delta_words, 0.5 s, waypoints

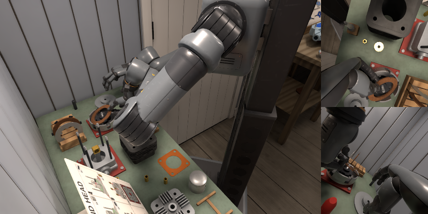R -223 654 876, -45 87 -20, -79 -50 -35, 64, tips 17 6 124, 27 86 125, 6 87 125, -13 40 67. L -217 662 734, -88 47 -3, -47 -88 2, 0, tips 17 -40 124, 24 -55 124, 6 -53 125, -14 -43 56. Base. Camera 743, -1 66 75, 100 2 0

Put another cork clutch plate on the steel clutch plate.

R open 1t500499500i500500500r500501499 L right 0 open 16t495515499i500497500m500496500r500500500 B500500500
